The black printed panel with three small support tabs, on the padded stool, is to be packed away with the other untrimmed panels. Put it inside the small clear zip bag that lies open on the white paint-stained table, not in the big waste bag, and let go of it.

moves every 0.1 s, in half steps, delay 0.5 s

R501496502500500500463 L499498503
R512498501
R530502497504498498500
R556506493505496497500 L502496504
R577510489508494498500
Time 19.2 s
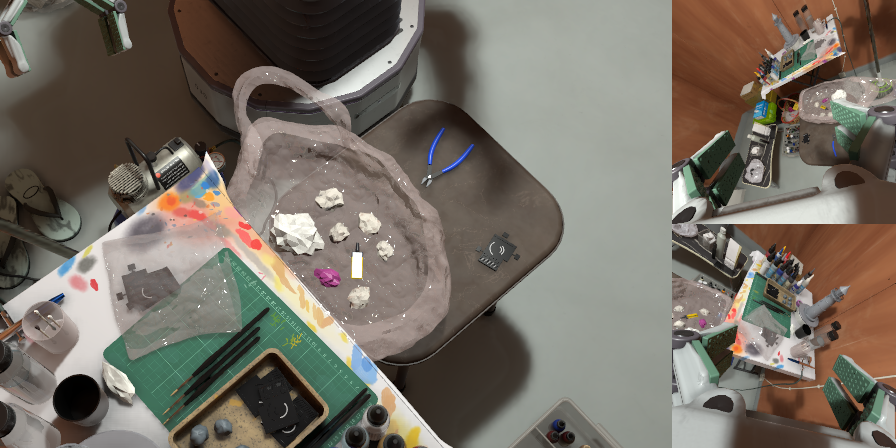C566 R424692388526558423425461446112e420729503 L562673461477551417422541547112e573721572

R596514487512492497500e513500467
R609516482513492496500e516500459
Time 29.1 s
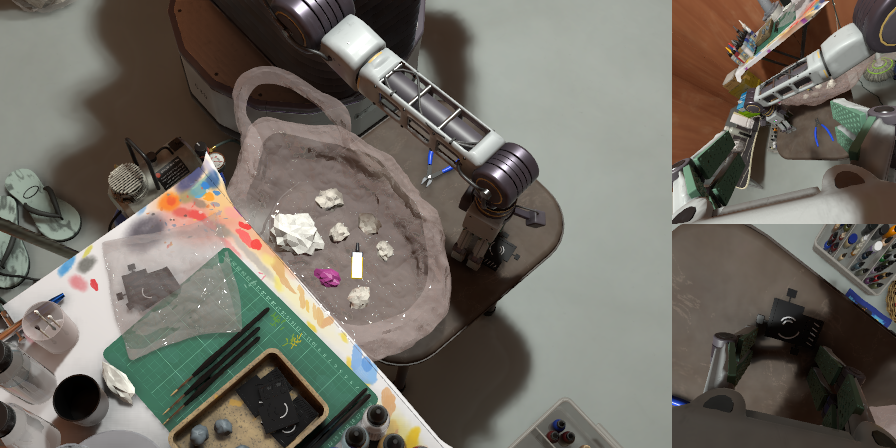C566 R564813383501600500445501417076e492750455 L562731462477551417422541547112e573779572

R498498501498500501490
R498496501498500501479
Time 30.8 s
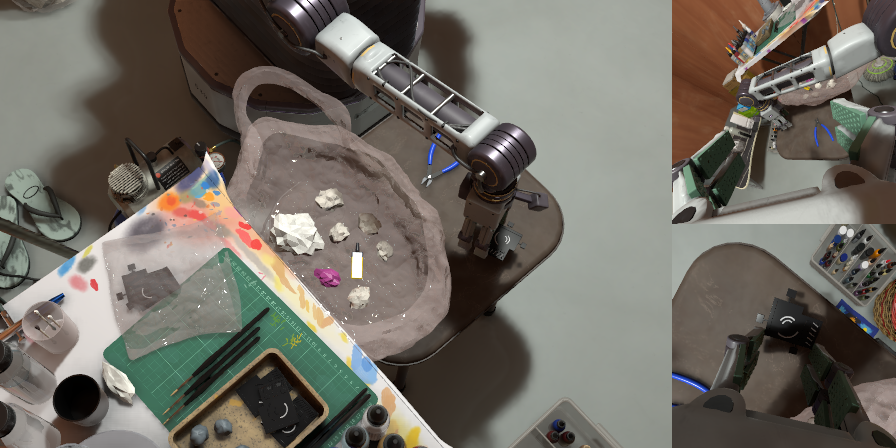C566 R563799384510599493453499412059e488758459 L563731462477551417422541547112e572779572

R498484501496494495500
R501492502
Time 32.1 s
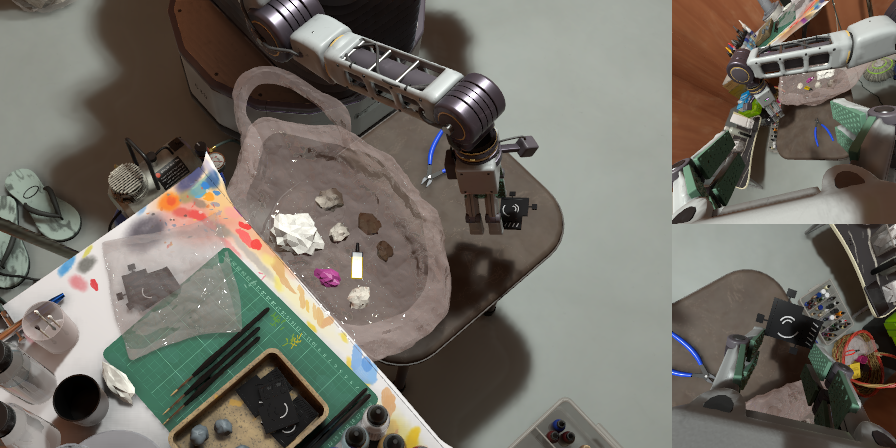C566 R561780383528594479492481402059e478766460 L563731462477551417422541547112e573780572

R464444482462436527500
R459448480463438534500
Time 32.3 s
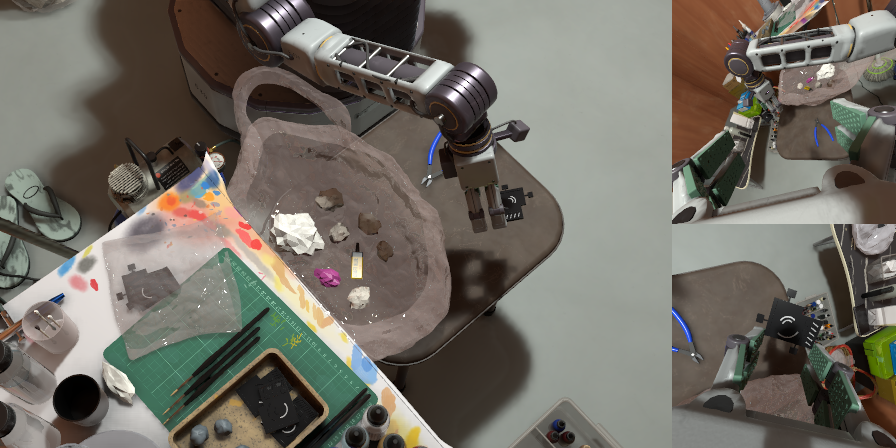C566 R559774382530592474516468407059e473766457 L562731462477551417422541547112e573780572

R455450480466438539500
R451450477467440543500
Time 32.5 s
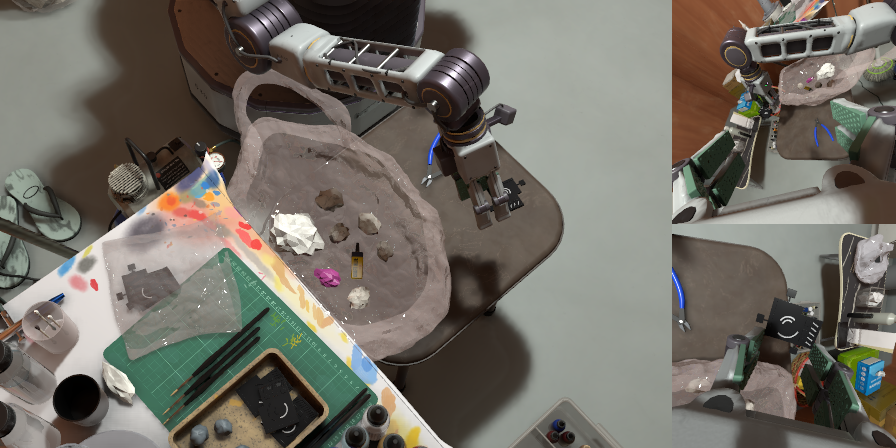C566 R556768381532589469542457420059e467765451 L563731462477551417422541547112e573780572

R447454474469442546500
R443456474474444551500
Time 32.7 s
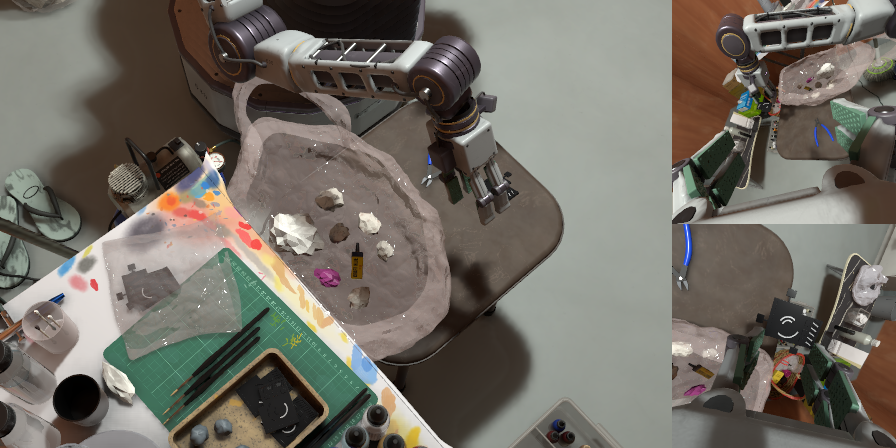C566 R552762379531588463564452440059e462763446 L562731462477551417422541547112e573780572

R440456473477444553500
R439458472481446556500
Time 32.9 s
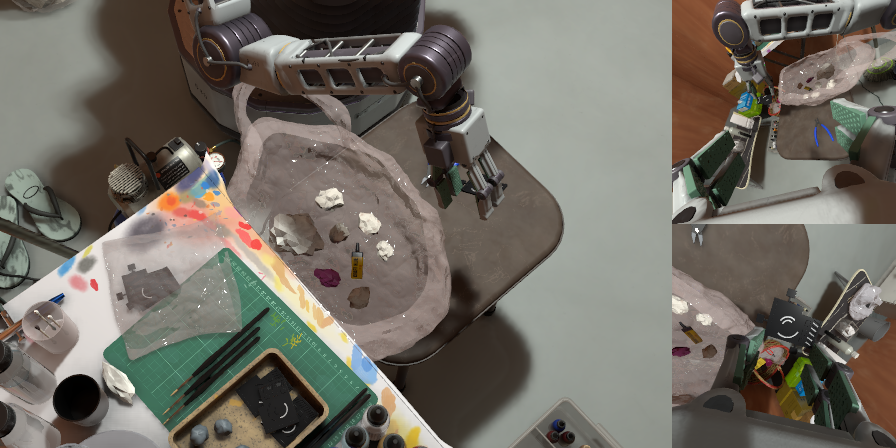C566 R548756377529586458582455464059e456760441 L562731462477551417422541547112e573780572

R438460473486446558500e458438460
R435462472492446562500
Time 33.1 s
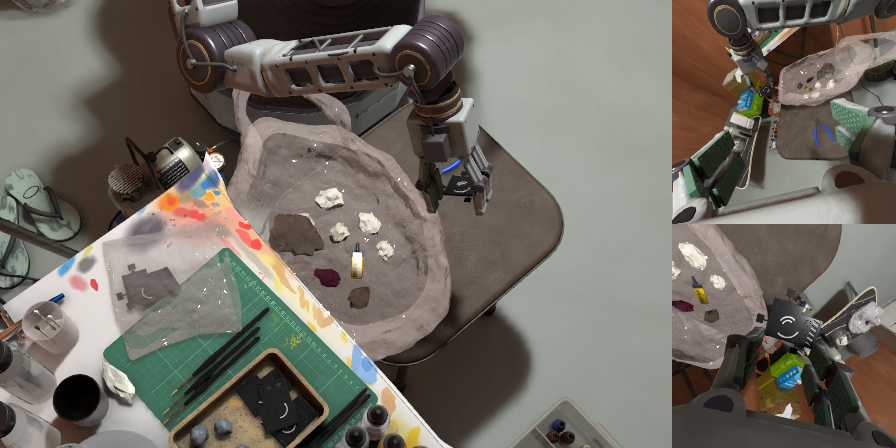C566 R543751374525585453594466489059e451756436 L562731462477551417422541547112e573780572

R433466472497446562500
R433472472503448561500
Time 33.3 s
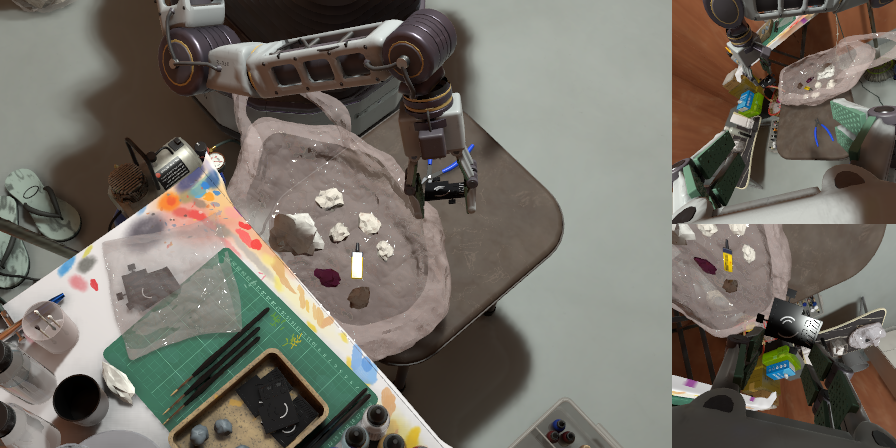C566 R538748372520584450598481507059e448753433 L562731462477551417422541547112e573780572

R433474472507448561500
R432478471514446560500
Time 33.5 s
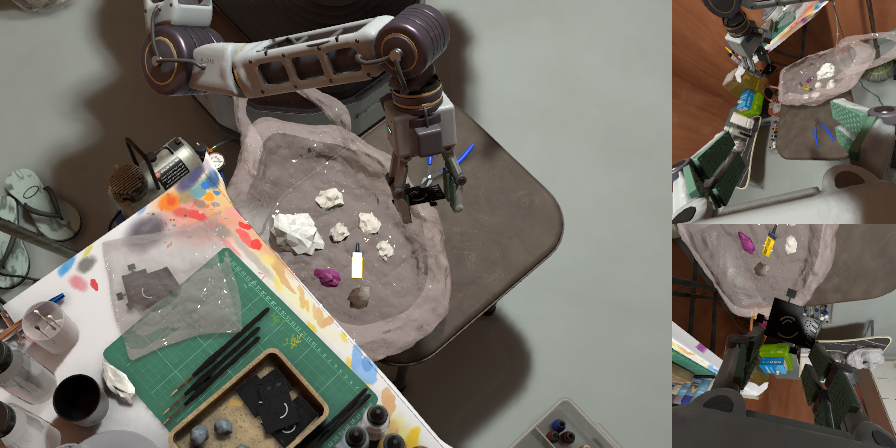C566 R530743368511584447594508533059e440744427 L562731462477551417422541547112e572780572

R432484471519446557500
R431492472525448552500e466438485
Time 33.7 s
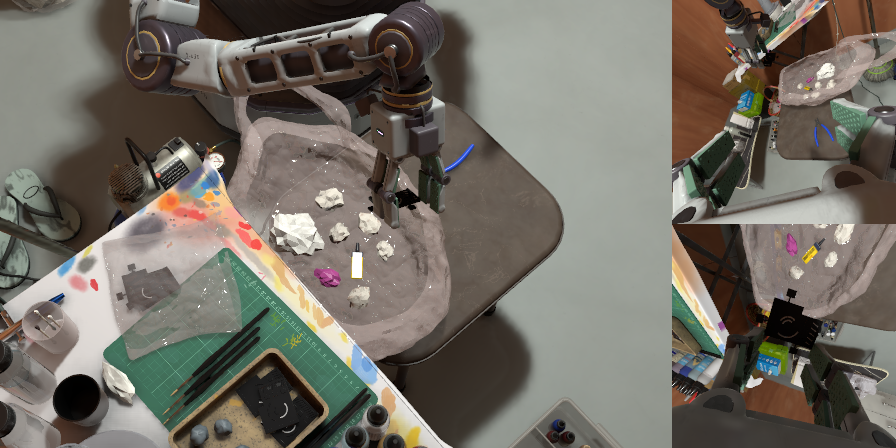C566 R523739365503584446581530551059e436737423 L562731462477551417422541547112e572779572

R431500473530448548500e462426485
R437502475530454539500
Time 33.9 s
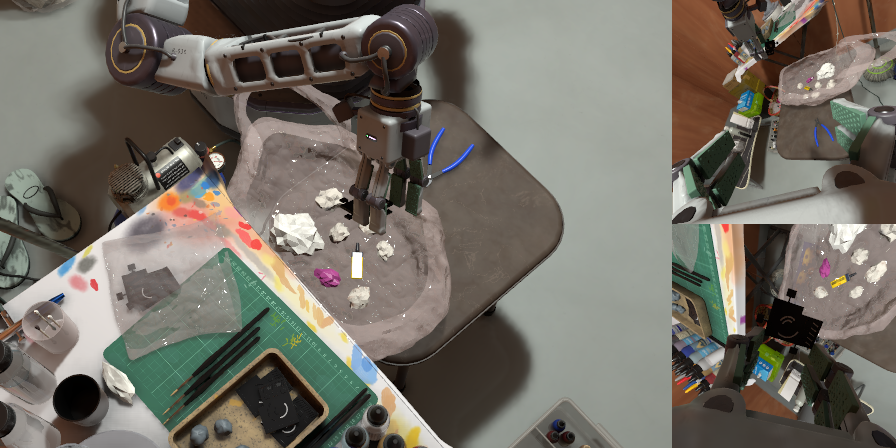C566 R515737362494584447560546565059e433731421 L562731462477552417422541547112e572779572

R446502480528460531500
R460500486521468521500
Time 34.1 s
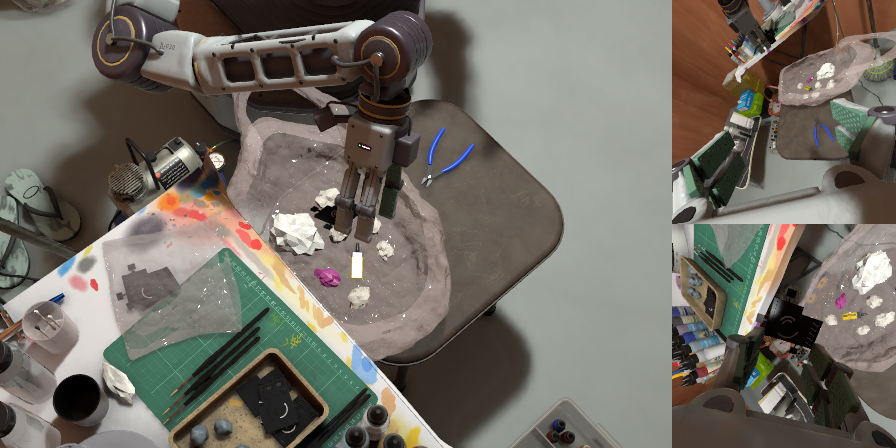C566 R508735358486585450534552578059e430727420 L562731462477552417422541547112e572779572

R473498491516478514500
R487496495508490507500
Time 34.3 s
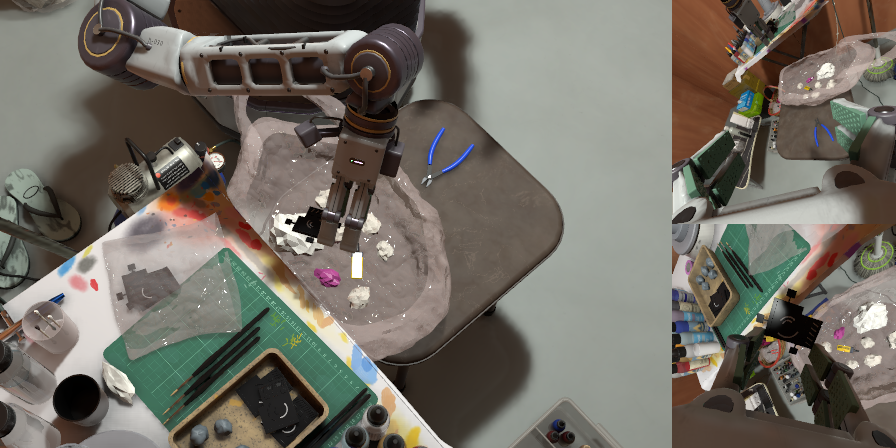C566 R501735355478586455508548588059e425718418 L562731462477552417422541547112e573780572

hold
R499496503
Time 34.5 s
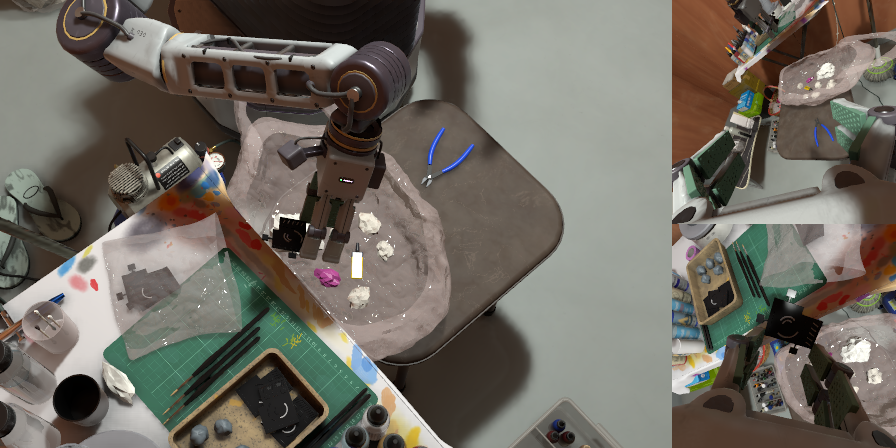C566 R494736352474588461487537592059e423716418 L562731462477552417422541547112e573780572

hold
hold
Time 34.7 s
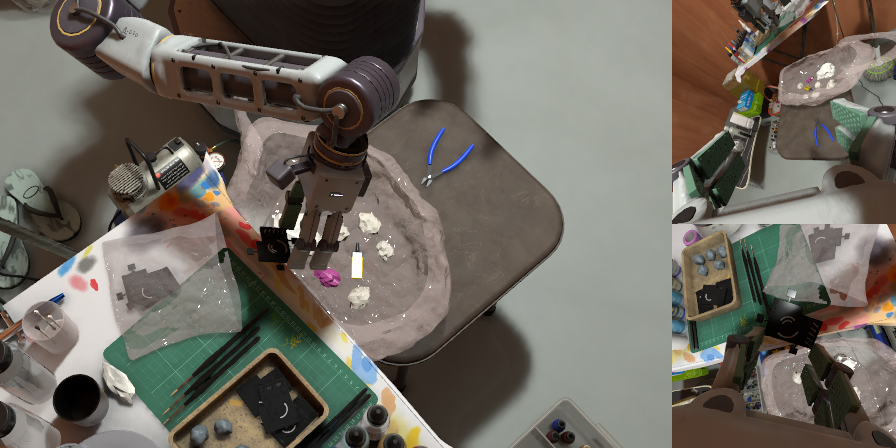C566 R490736351472589464474529592059e422715418 L562731462477552417422541547112e573780572

hold
R502496504
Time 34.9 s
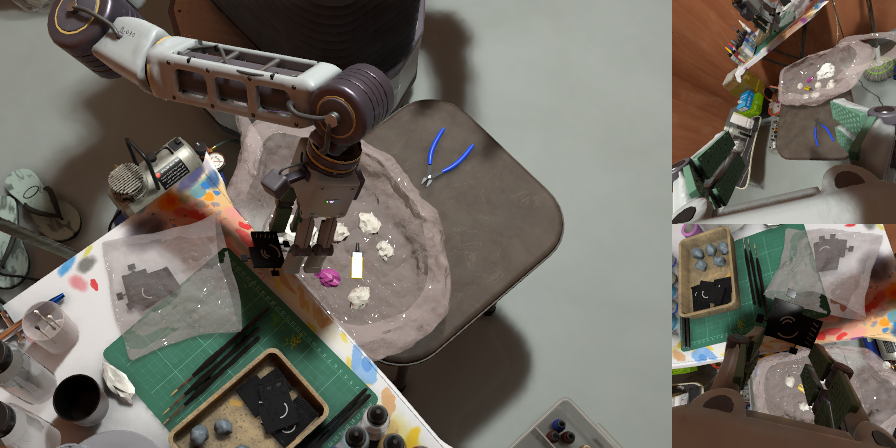C566 R489736350471589466471526592059e423714418 L562731462477552417422541547112e573780572

R504496503
hold
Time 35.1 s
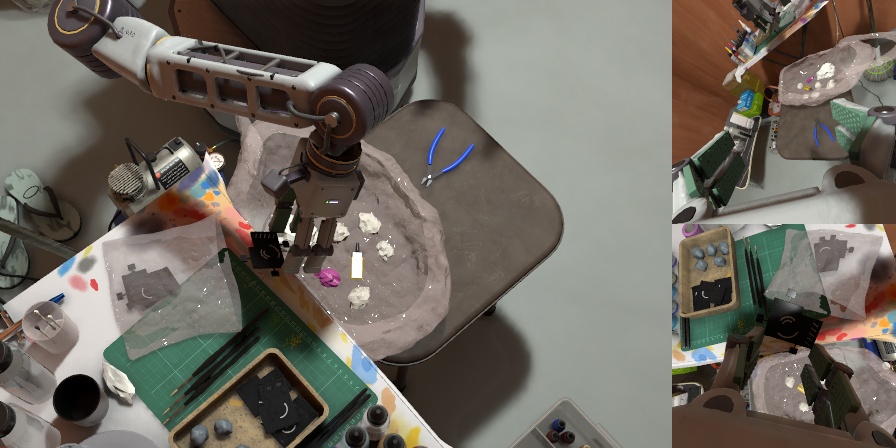C566 R489736350471589466471526592059e422714418 L562731462477552417422541547112e573780572

hold
hold
R498502505508500498500
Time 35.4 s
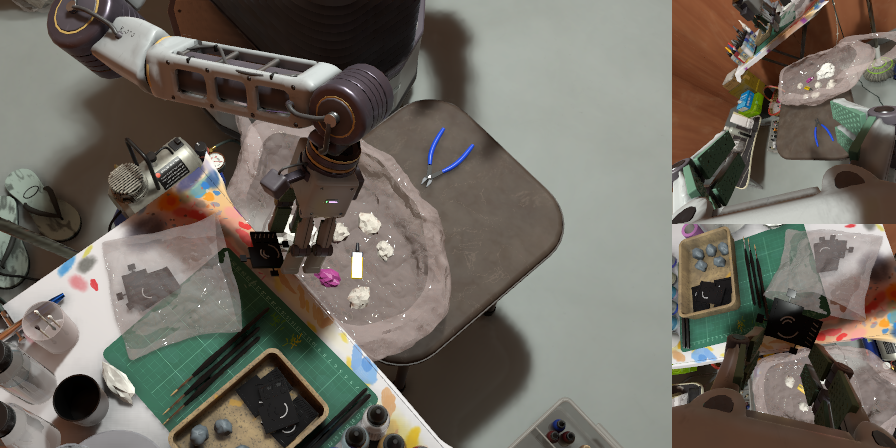C566 R489736350471589466471526592059e422714418 L562731462477552417422541547112e573780572

R498510505518502496500
R498516505526502490500e512492497
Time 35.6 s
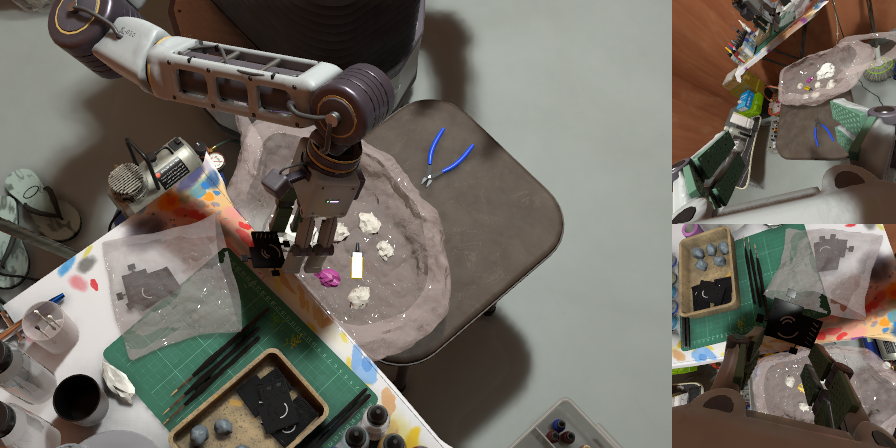C566 R489736350471589466471526592059e423715418 L562731462477552417422541547112e573780572

R495520504531502485500e504488498
R495520504528502480500e497494499
R495522504524502475500
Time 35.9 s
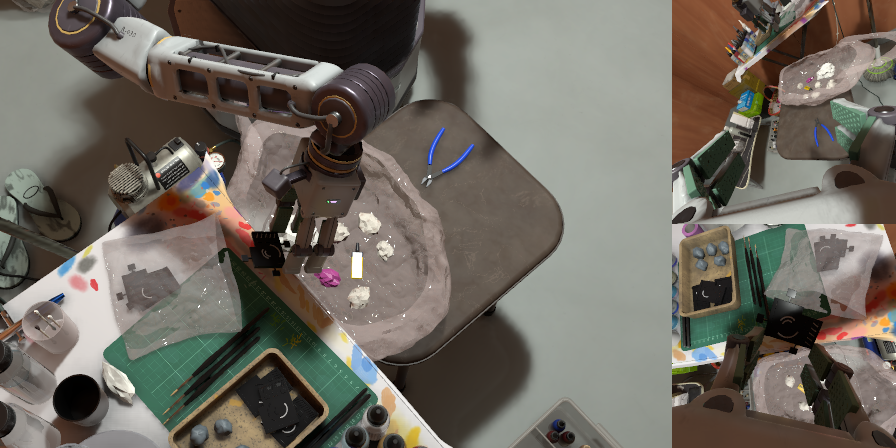C566 R489737350471590466471525592059e423715418 L562731462477552417422541547112e573780572

R490520503517502476500
R485516501512502479500
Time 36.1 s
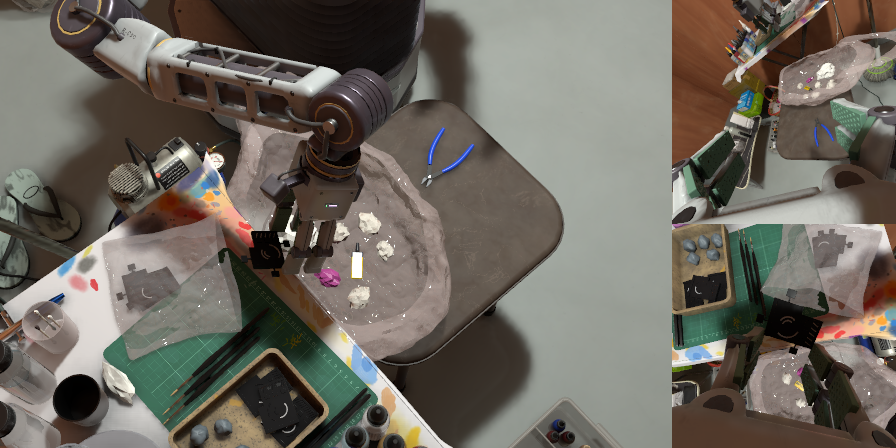C566 R489738351473593474472518594059e424714417 L562731462477552417422541547112e573780572

R479510497506500486500
R469504495503500492500
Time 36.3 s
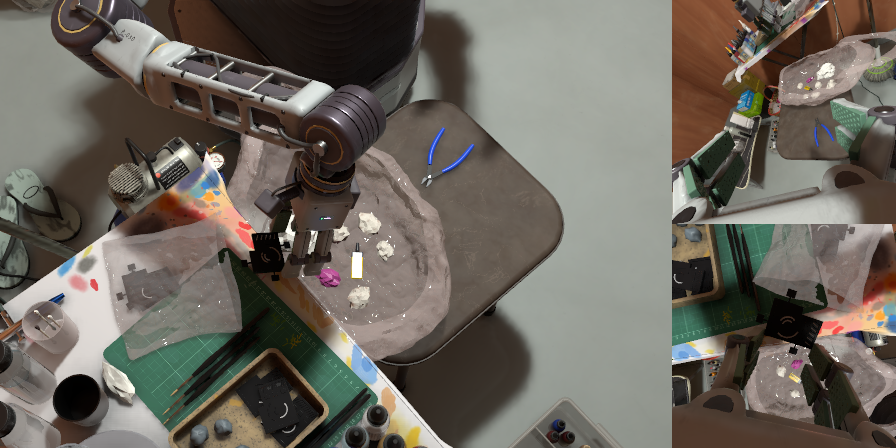C566 R489741351478597486474508596059e423713417 L562731462477552417422541547112e573780572

R466500494
R464500495502500499500
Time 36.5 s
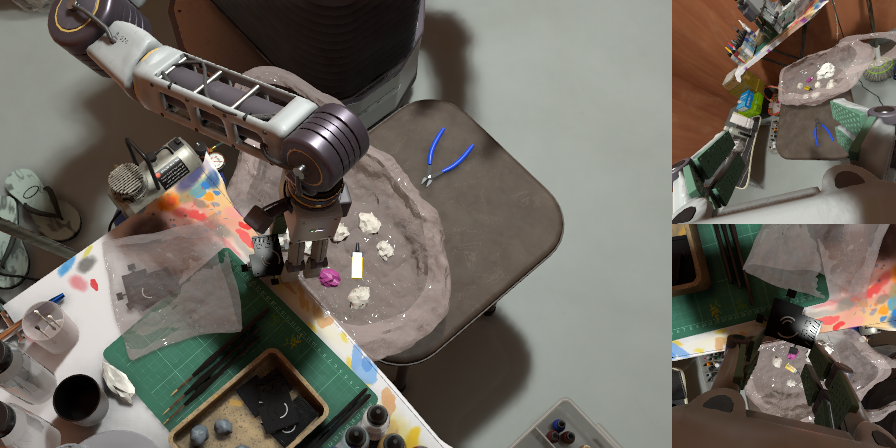C566 R488744351487599494475503597059e421714418 L562731462477552417422541547112e573780572

R469500495
R471498496
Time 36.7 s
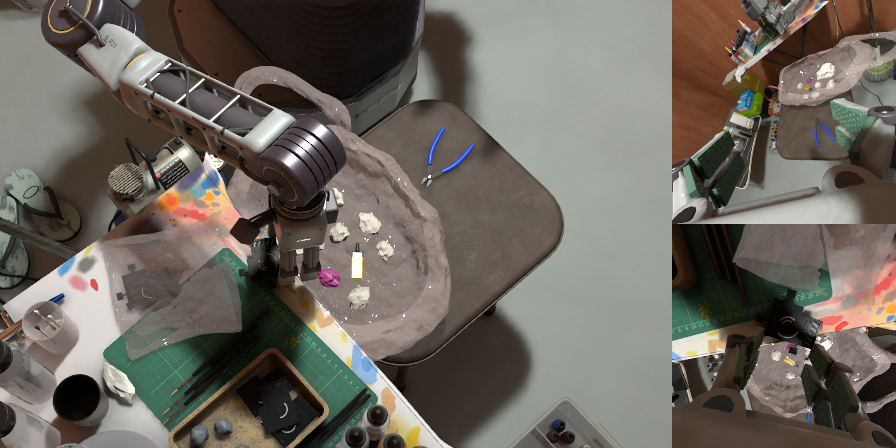C566 R486746351494600498476501597059e418715419 L562731462477552417422541547112e573780572

R483496497
hold
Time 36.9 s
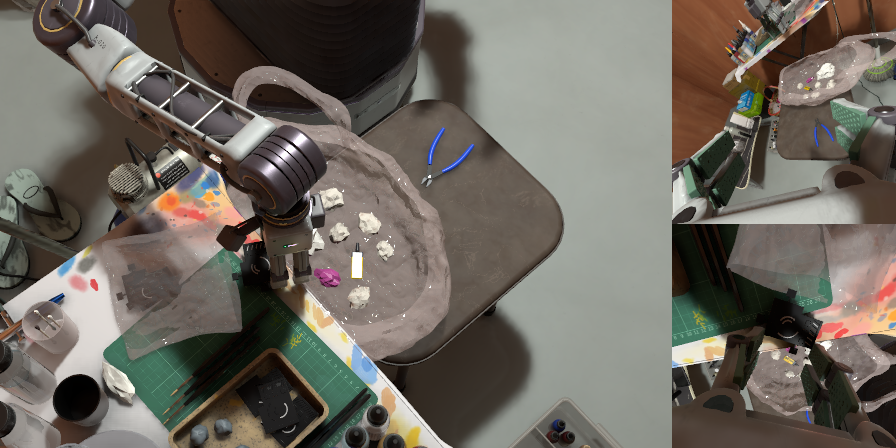C566 R484746350497600498476501597059e416715419 L562731462477552417422541547112e573780572

hold
hold
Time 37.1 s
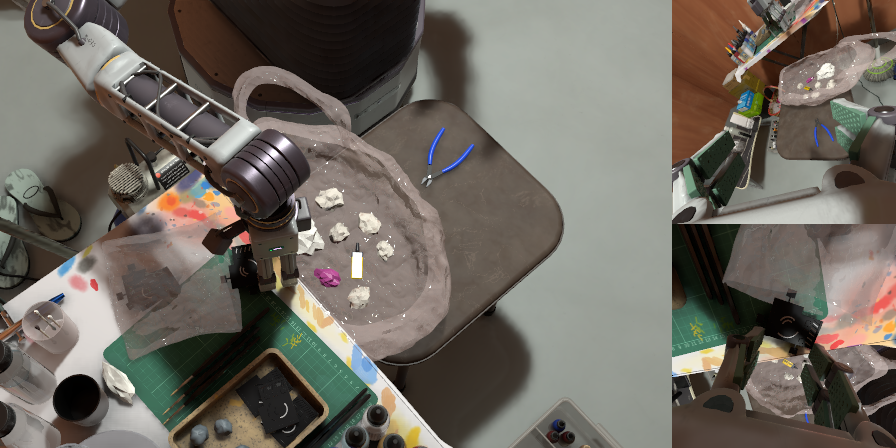C566 R479747349497600499476500597059e413715420 L562731462477552417422541547112e573780572

R491496500498498501500
R481496498498494501500
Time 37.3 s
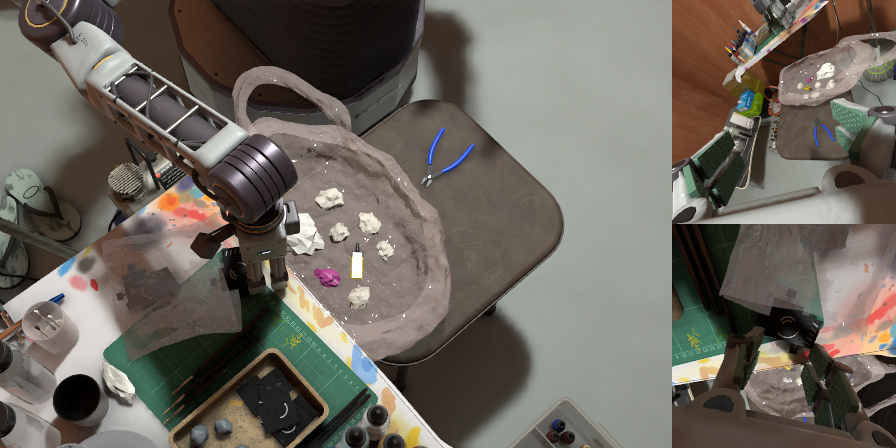C566 R476747348497600499475500597059e412715420 L562731462477552417422541547112e573780572

R479496497500492500500
R483498497500494500500
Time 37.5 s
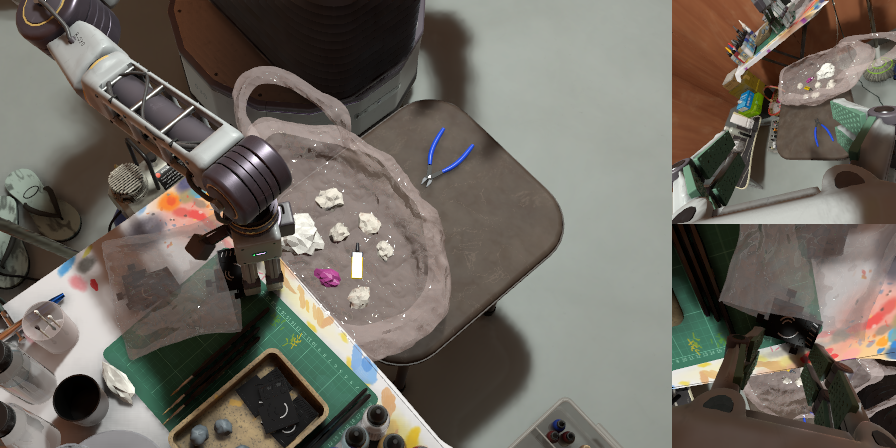C566 R476747348497600499475500597059e412715420 L562731462477552417422541547112e573780572

R488502499
R494504501
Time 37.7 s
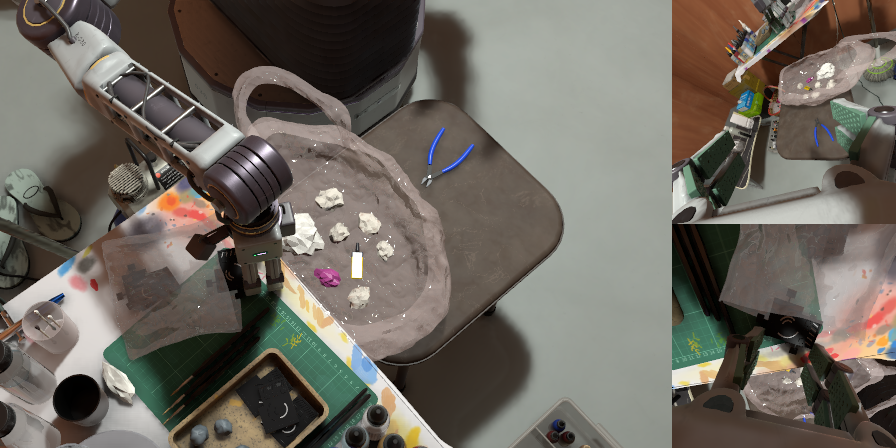C566 R476747348497600499475500597059e411715420 L562731462477552417422541547112e573780572

hold
R501498502
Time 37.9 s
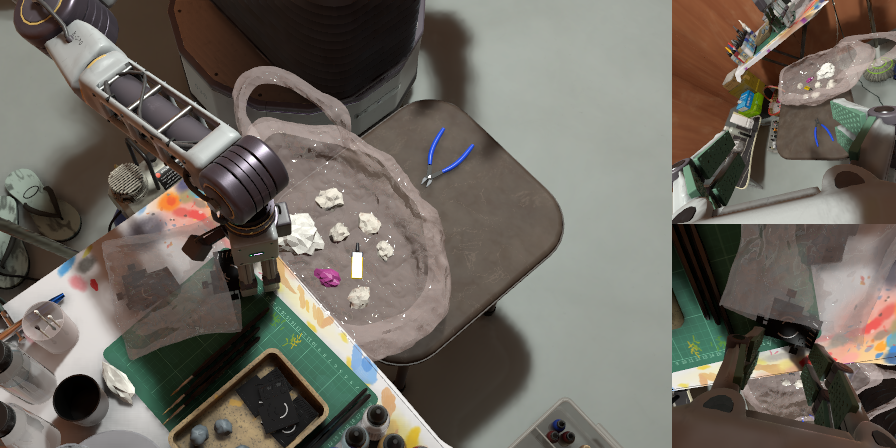C566 R474747348497600499473500596059e410715421 L562731462477552417422541547112e573780572

hold
hold
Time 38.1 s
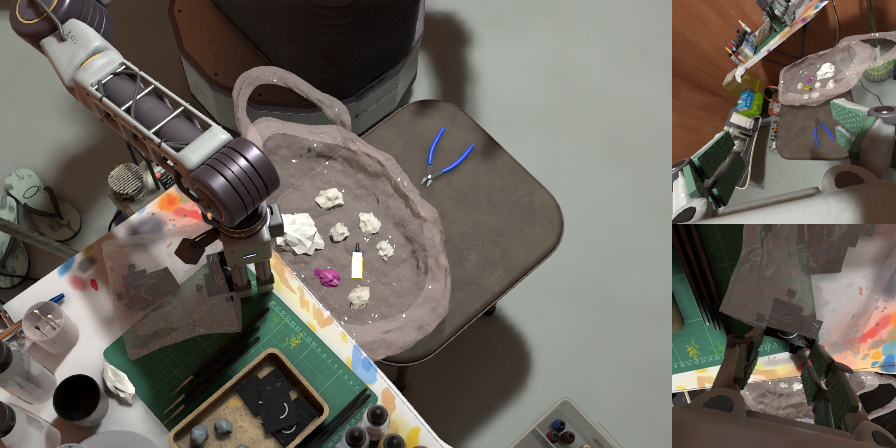C566 R472747347497600499471500596059e409715421 L562731462477552417422541547112e573780572

R499498503
R497500504500498500500
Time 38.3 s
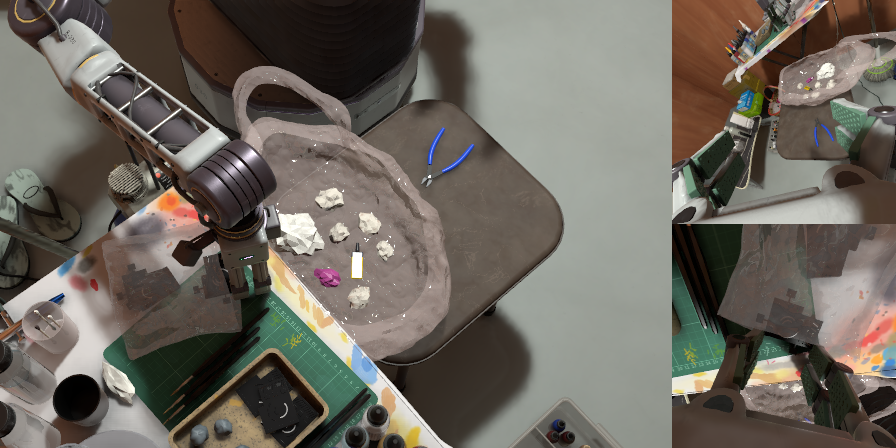C566 R471748347497600499471500596059e409715421 L562731462477552417422541547112e573780572

hold
R499500503
hold
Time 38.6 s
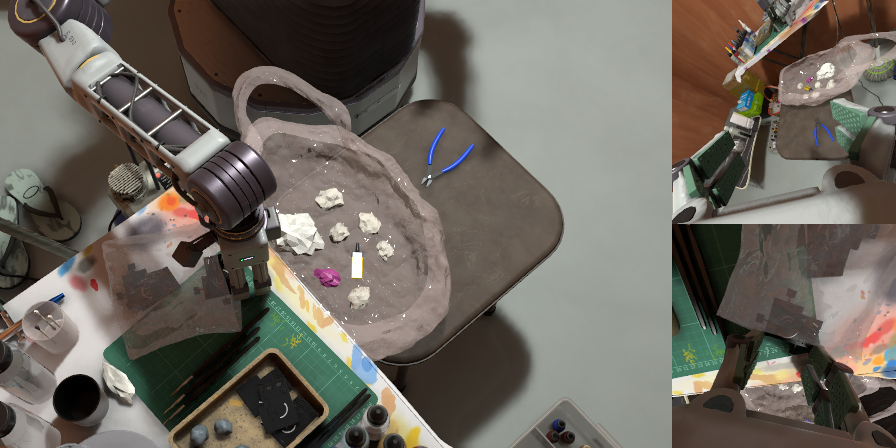C566 R472749347497600499471500596059e409715421 L562731462477552417422541547112e573780572

hold
R501500502500500500515
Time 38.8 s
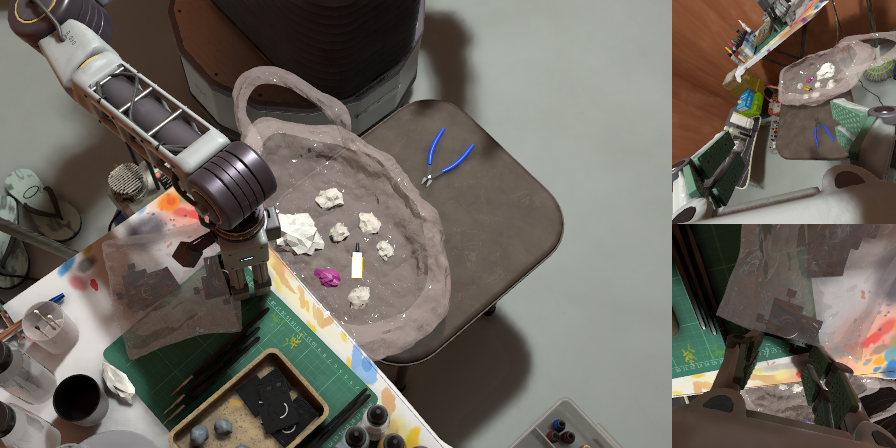C566 R471749347497600499470500596059e409715421 L562731462477552417422541547112e573780572

R501500502500500500509
hold
R499496503
R504494505
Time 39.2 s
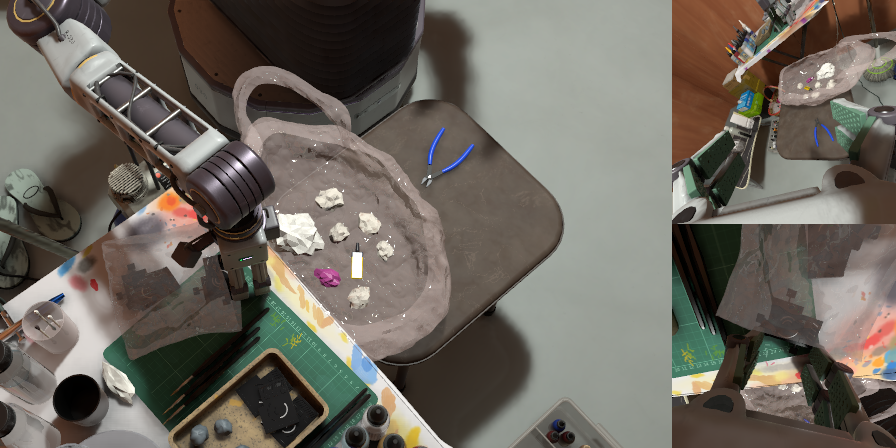C566 R471749347497600499470500595059e409715421 L562731462477552417422541547112e573780572

R512492505502500499500
R518490509501500497500
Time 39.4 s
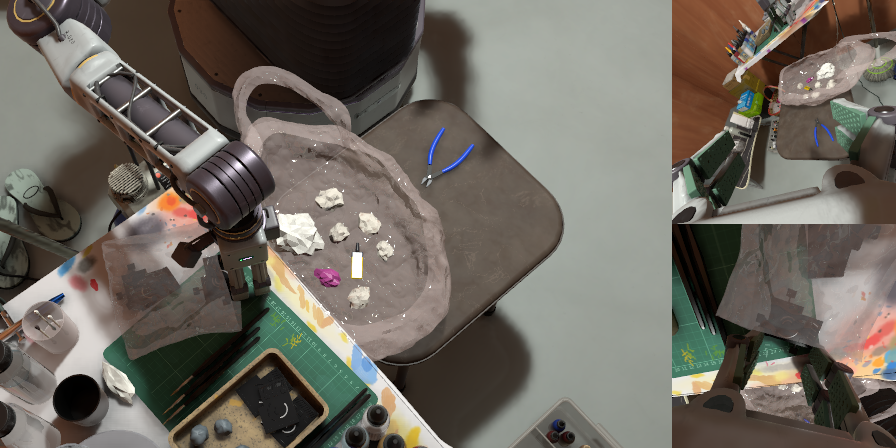C566 R471749347497600499470501595065e408715421 L562731462477552417422541547112e573780572

R518488514
R517488516
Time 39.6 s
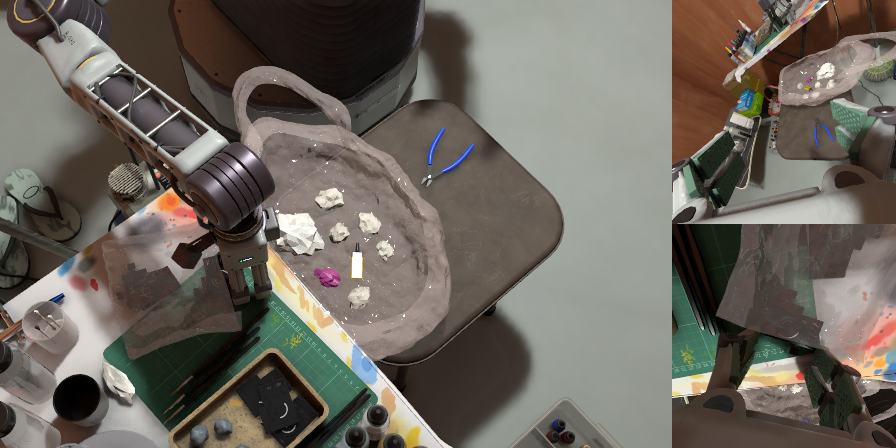C566 R471749347497600499470500595068e408715421 L562731462477552417422541547112e573780572

R517490516
R513494514499500498460
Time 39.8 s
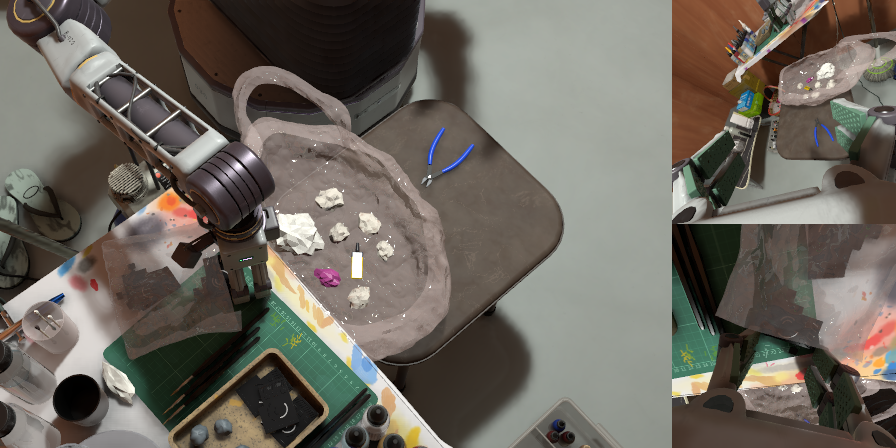C566 R472749347497600499470500595068e409715421 L562731462477552417422541547112e573780572

R506498508499500498460
R500500504500500500460
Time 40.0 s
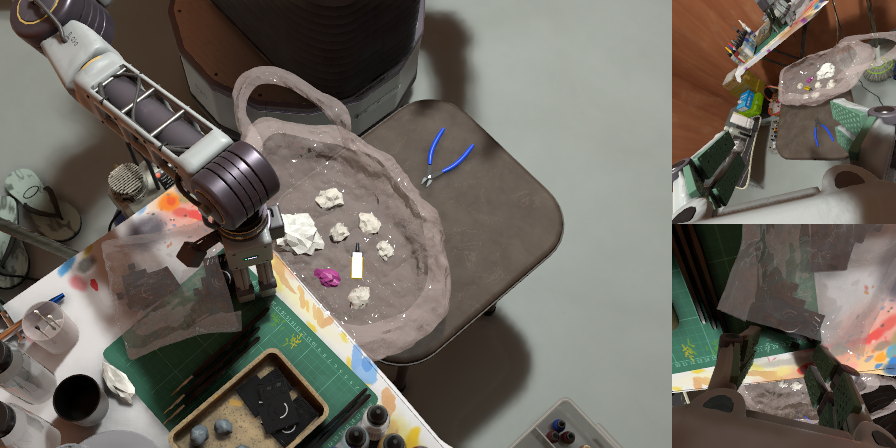C566 R474748348498600499470500595068e410715421 L562731461477552417422541547112e573780572

R500502504500500500460
R500500504500500500461
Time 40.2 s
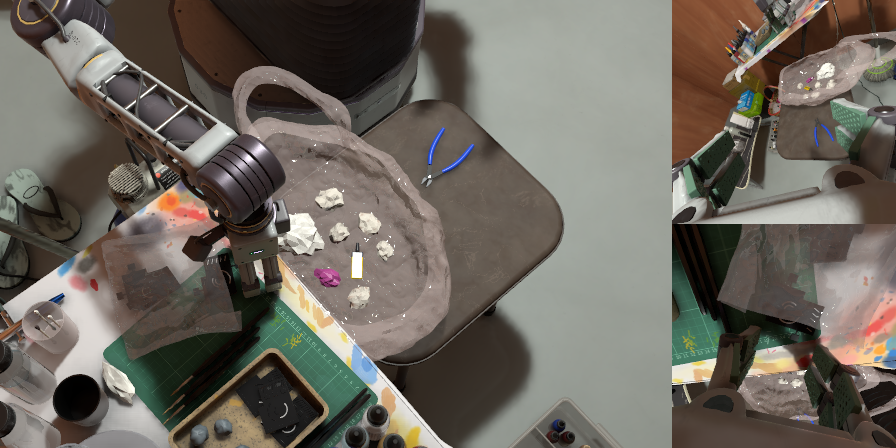C566 R476747350498600499470500595068e410715421 L562731462477552417422541547112e573780572

hold
hold
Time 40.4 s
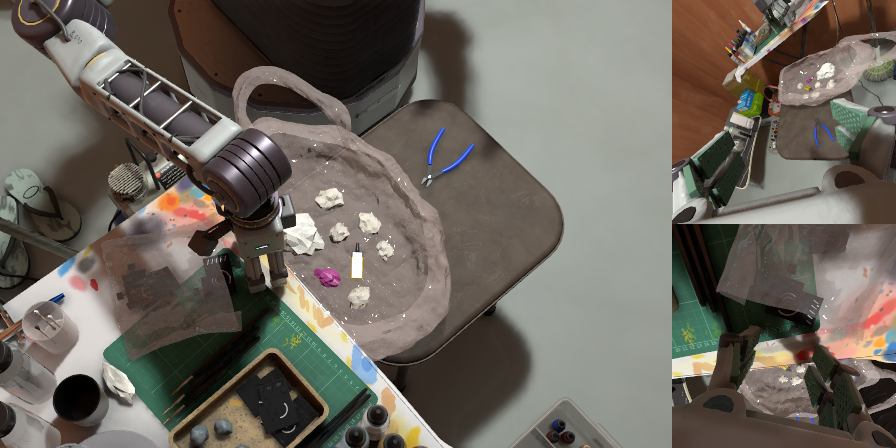C566 R477747351499600499470501595064e410716421 L562731462477552417422541547112e573780572

hold
hold
